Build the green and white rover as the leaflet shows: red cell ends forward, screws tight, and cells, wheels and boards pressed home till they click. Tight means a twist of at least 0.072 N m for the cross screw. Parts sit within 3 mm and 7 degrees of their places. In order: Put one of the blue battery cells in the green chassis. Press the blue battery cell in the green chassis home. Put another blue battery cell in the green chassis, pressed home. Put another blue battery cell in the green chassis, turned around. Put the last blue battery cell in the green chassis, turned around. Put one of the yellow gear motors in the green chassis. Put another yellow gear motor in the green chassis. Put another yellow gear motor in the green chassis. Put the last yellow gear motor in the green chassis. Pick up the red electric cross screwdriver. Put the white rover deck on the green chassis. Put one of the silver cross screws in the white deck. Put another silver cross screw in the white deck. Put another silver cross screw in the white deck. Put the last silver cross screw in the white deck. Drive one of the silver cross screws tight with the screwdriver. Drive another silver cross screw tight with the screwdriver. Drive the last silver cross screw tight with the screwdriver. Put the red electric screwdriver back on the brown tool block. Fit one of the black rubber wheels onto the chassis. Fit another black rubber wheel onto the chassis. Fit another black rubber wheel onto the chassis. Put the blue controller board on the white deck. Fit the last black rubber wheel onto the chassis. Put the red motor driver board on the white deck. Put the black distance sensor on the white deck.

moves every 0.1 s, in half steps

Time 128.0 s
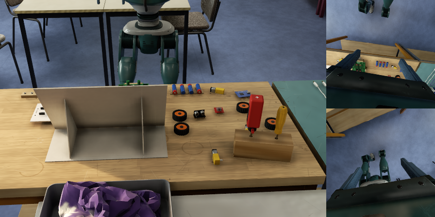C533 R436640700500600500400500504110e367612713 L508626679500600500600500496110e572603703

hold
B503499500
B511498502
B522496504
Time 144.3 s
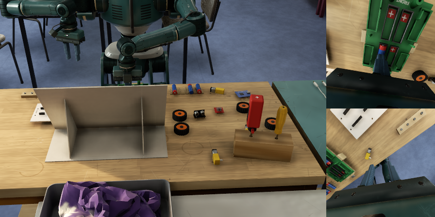C533 R404673612499600500407499537035e336626644 L464699578500600500600500505000e531633610

hold
L500508500
L500502500
L502498502
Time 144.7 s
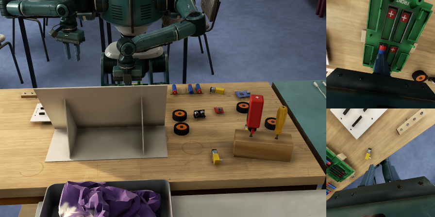C533 R404673612499600500407499537035e336626644 L464699578500600500600500505000e531633610

L502496502500500500524
L502496500
hold
hold
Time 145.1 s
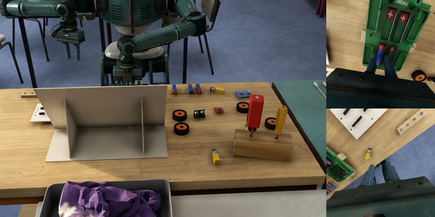C533 R404673612499600500407499537035e336626644 L464698578500600500600500505024e532633610

hold
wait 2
L500506500
L498512500
L498514500
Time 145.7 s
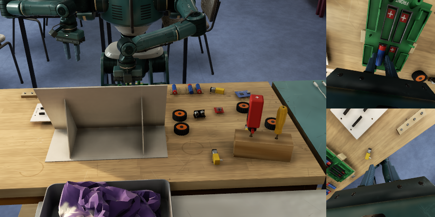C533 R404673612499600500407499537035e336626644 L464699578500600500600500505024e531633610

L500512500
L500508500
hold
hold
L500502500500500500497
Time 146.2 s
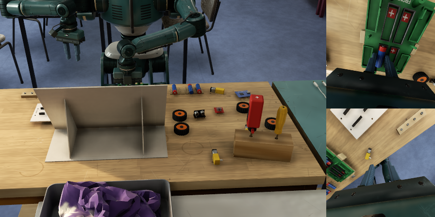C533 R404673612499600500407499537035e336626644 L464701578500600500600500505024e531634610

hold
L500502500500500500497
L500502500500500500497
hold
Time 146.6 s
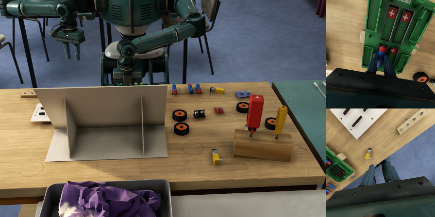C533 R404673612499600500407499537035e336626644 L464701578500600500600500505018e531634610

L500502500500500500497
hold
hold
hold
hold
L500500500
hold
L500498500
L500496502
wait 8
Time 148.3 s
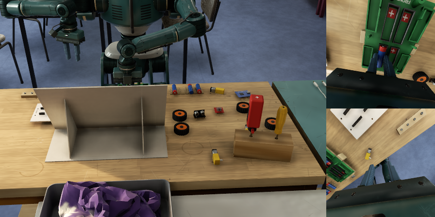C533 R404673612499600500407499537035e336626644 L464701578500600500600500505017e531634610

L500500500500500500496
L500502500500500500514
L500502500500500500506
hold
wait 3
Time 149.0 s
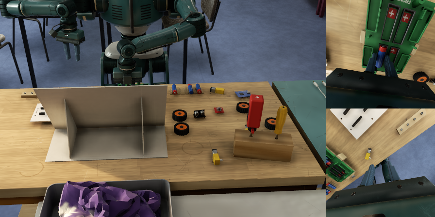C533 R404673612499600500407499537035e336626644 L464701578500600500600500505023e531634610

L500494500
L500486500
L500472500
L504462501
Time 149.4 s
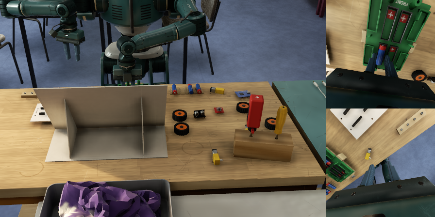C533 R404673612499600500407499537035e336626644 L464697578500600500600500505023e531633610

L515454507
L530456515
L552470527
L570488539
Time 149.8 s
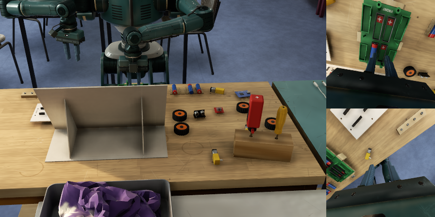C533 R404673612500600500407500537035e336626644 L472689583500600499600500505023e539628612

L583496545
L585500546
L588502544
L588504544
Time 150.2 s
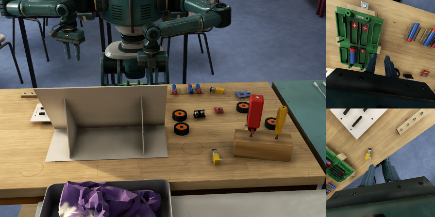C533 R404673612500600500407500537035e336626644 L489689592500600499600500505023e557628619

L587506546
L587506546e579494561
L589506546
L589504546
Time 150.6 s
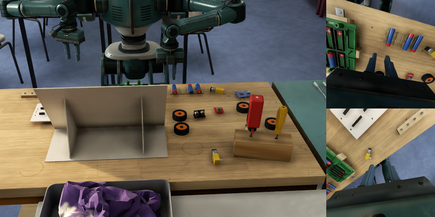C533 R404673612500600500407500537035e336627644 L508690602500600499600500505023e574627632

L589502548
L587506546
L578520540
L565536536
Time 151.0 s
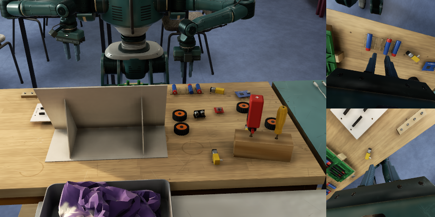C533 R404673612500600500407500537035e337627644 L525693611500600499600500505023e588629650

L541550521
L519554509
L506550503e498510498
L502542502
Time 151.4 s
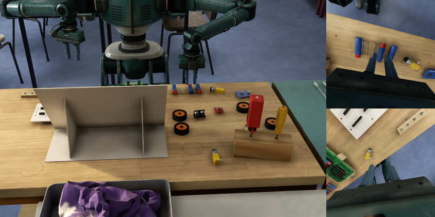C533 R404673612499600500407499537035e336627644 L529704613500600500600500505023e590633655

L502532500
L502528500
L500520500
L498514502
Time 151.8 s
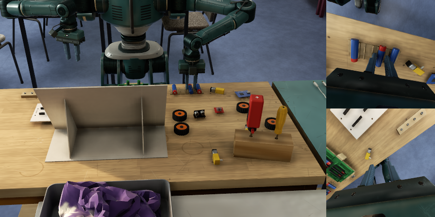C533 R404673612499600500407499537035e336627644 L529709613500600500600500505023e590634654

L500506500
hold
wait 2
L500500500500500500496
hold
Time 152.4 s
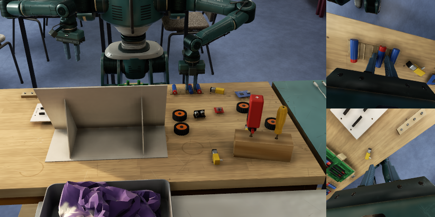C533 R404673612499600500407499537035e336627644 L529709613500600500600500505022e590635654

L500500500500500500496
L500500500500500500496
L500500500
L500500500500500500496
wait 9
L500492500
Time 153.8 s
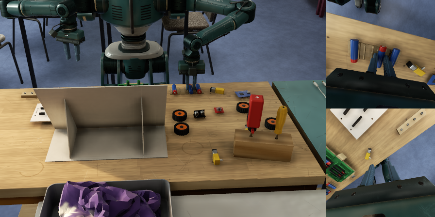C533 R404673612499600500407499537035e336627644 L529709613500600500600500505017e590635654

L500484500
L502470500
L502460500
L500446500
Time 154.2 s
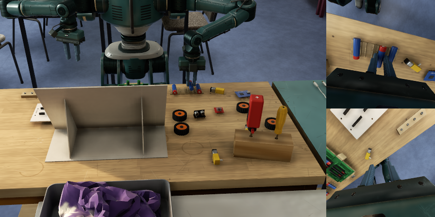C533 R404673612499600500407499537035e336627644 L530704613500600500600500505017e591633655

L495436495
L475434483
L450440471
L430460459e455478421
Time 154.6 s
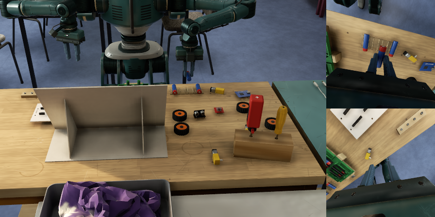C533 R404673612499600500407499537035e337627644 L524691610500600500600500505017e588629650

L419482451e442482413
L416498449e434492413
L416500447e429498420
L414498446e424496426
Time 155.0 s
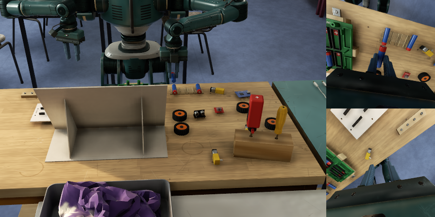C533 R404673612499600500407499537035e337626644 L507688599500600500600500505017e575626632

L415500450500500500500
L416498449
L415500450
L416500449
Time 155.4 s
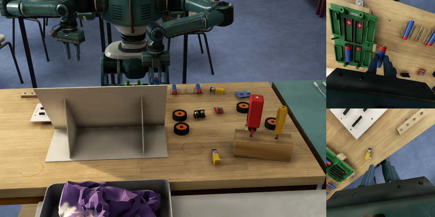C533 R404673612499600500407499537035e336626644 L489688589501600501600499505017e557627619

L419504451
L428512457
L443520468
L465532482
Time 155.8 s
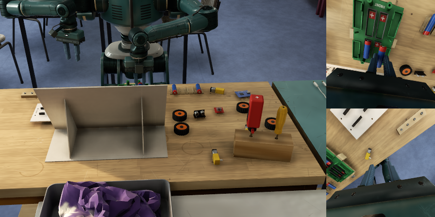C533 R404673612499600500407499537035e336626644 L474690580501600501600499505017e542629612

L485540491
L496534497
L498522500
L500510500
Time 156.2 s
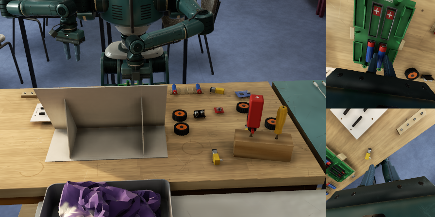C533 R404673612499600500407499537035e336626644 L472697579500600500600500505017e539632612

hold
hold
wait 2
L498502500500500500492
L498504500
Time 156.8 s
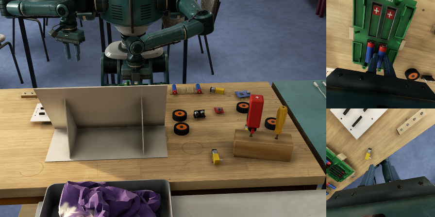C533 R404673612499600500407499537035e336626644 L472698579500600500600500505017e539632612

L498508500
L500510500
L500510500
L500510498
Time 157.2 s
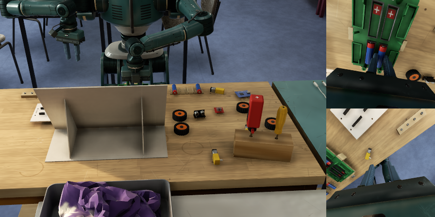C533 R404673612499600500407499537035e336626644 L472699579500600500600500505017e539633612

L500512500
L502512500
L502512500
L502512500
